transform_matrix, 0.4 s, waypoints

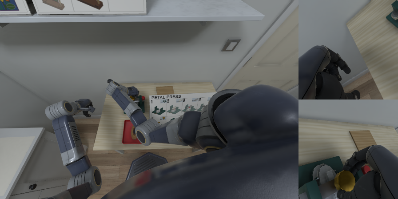R 561 -127 125, 0 1 -100, 29 -96 -1, 33, tips 14 22 124, 24 70 125, 6 70 125, -10 42 56, -22 41 51. L 530 160 193, -1 10 -99, -92 40 5, 23, tips 15 -21 124, 15 -73 125, 6 -44 74, -10 -40 66, -21 -39 60. Base. Head -27 57. Camera 96 -31 787, 49 -25 -84, -46 -89 0
right matrix: 0.957 0.290 0.000 0.561 0.290 -0.957 0.007 -0.127 0.002 -0.007 -1.000 0.125; gripper: 0.033; thumb: 0.014 0.022 0.124; index: 0.024 0.070 0.125; middle: 0.006 0.070 0.125; ring: -0.010 0.042 0.056; little: -0.022 0.041 0.051
left matrix: -0.401 -0.916 -0.012 0.530 -0.912 0.398 0.101 0.160 -0.087 0.052 -0.995 0.193; gripper: 0.023; thumb: 0.015 -0.021 0.124; index: 0.015 -0.073 0.125; middle: 0.006 -0.044 0.074; ring: -0.010 -0.040 0.066; little: -0.021 -0.039 0.060
base: 0.000 0.000 0.000
head: -0.472 0.989

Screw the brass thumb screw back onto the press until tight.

right matrix: 0.999 -0.047 -0.002 0.560 -0.047 -0.999 -0.001 -0.126 -0.002 0.001 -1.000 0.124; gripper: 0.018; thumb: 0.018 0.053 0.114; index: 0.022 0.054 0.121; middle: 0.005 0.055 0.119; ring: -0.011 0.043 0.056; little: -0.021 0.041 0.051
left matrix: -0.401 -0.916 -0.013 0.530 -0.912 0.398 0.101 0.159 -0.087 0.052 -0.995 0.192; gripper: 0.022; thumb: 0.016 -0.021 0.124; index: 0.015 -0.072 0.125
